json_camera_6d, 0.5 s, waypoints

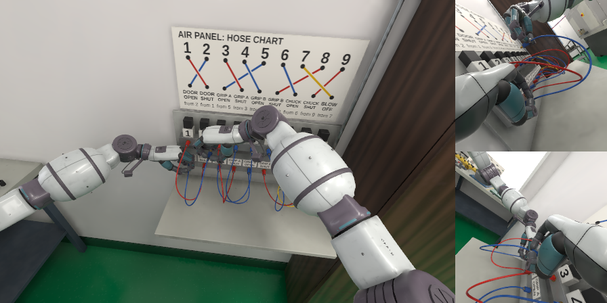R -65 21 710, -32 58 75, -91 -42 -6, 0, tips 25 44 133, 27 71 136, 9 56 78. L -155 74 854, 56 56 61, -82 47 33, 0, tips 27 -48 135, 28 -65 136, 8 -55 93. Base. Camera 708, 4 -78 -63
{"right": {"position": [-0.065, 0.021, 0.710], "rotation": [-0.282, 0.698, -0.658, -0.905, -0.421, -0.058], "gripper": 0.000, "thumb": [0.025, 0.044, 0.133], "index": [0.027, 0.071, 0.136], "middle": [0.009, 0.056, 0.078]}, "left": {"position": [-0.155, 0.074, 0.854], "rotation": [0.102, 0.684, -0.722, -0.820, 0.469, 0.329], "gripper": 0.000, "thumb": [0.027, -0.048, 0.135], "index": [0.028, -0.065, 0.136], "middle": [0.008, -0.055, 0.093]}, "base": [0.000, 0.000, 0.000]}

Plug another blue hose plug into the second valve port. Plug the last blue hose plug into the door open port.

{"right": {"position": [-0.065, 0.020, 0.712], "rotation": [-0.282, 0.696, -0.660, -0.905, -0.421, -0.058], "gripper": 0.000, "thumb": [0.026, 0.053, 0.130], "index": [0.029, 0.062, 0.131], "middle": [0.009, 0.056, 0.079]}, "left": {"position": [-0.156, 0.064, 0.868], "rotation": [0.109, 0.686, -0.719, -0.820, 0.471, 0.326], "gripper": 0.000, "thumb": [0.024, -0.053, 0.131], "index": [0.028, -0.061, 0.133], "middle": [0.008, -0.055, 0.088]}, "base": [0.000, 0.000, 0.000]}
